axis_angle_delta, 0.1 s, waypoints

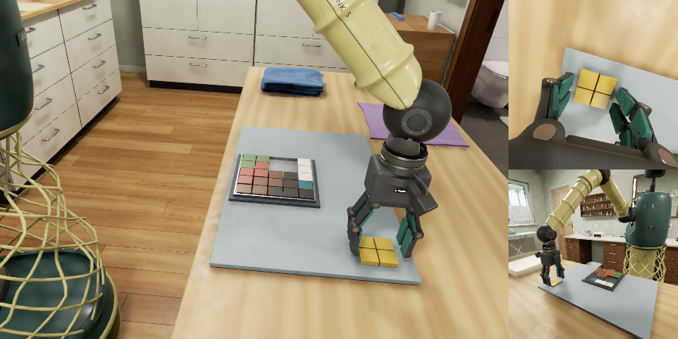R 839 -549 862, 0 0 -100, -95 30 0, 72. Camera 510 -978 1292, 21 83 -53, 98 -21 5

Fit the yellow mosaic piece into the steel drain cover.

position: -0.1 0.0 -0.5
